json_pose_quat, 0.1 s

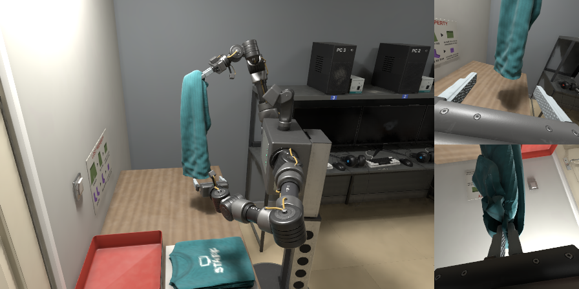R 465 -102 777, 80 29 -52, -34 94 0, 7. L 407 213 370, 33 -94 -13, -94 -33 -3, 110. Base. Camera 332 1342 1025, 3 -92 -39, -100 -4 2
{"right": {"position": [0.465, -0.102, 0.777], "rotation": [0.481, -0.149, 0.860, 0.083], "gripper": 0.007}, "left": {"position": [0.407, 0.213, 0.370], "rotation": [0.373, 0.606, -0.444, 0.545], "gripper": 0.110}, "base": [0.000, 0.000, 0.000]}

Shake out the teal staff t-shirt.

{"right": {"position": [0.465, -0.101, 0.790], "rotation": [0.492, -0.152, 0.853, 0.084], "gripper": 0.004}, "left": {"position": [0.407, 0.215, 0.367], "rotation": [0.386, 0.606, -0.424, 0.552]}}
